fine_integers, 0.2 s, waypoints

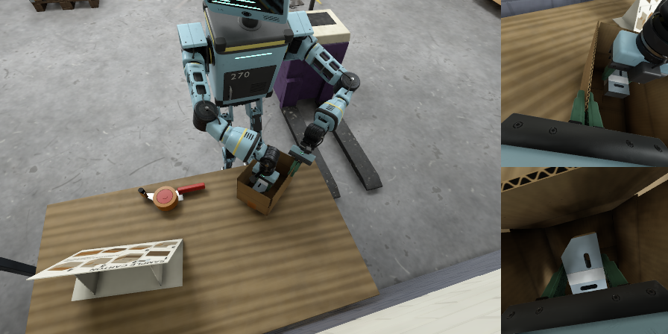R 582 -81 98, 6 -8 -99, -78 -63 1, 56. L 590 53 160, 45 -59 -67, -79 -62 1, 3. Base. Camera 1065 -351 1115, -49 21 -84, 30 95 5
58163,-8050,9768,27893,-13255,1370,5590,59020,5310,15953,23217,-11262,10279,279,0,0,0

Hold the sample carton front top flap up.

58042,-7969,6229,27913,-13246,1406,4591,58941,5305,16045,23201,-11268,10304,0,6,-20,1
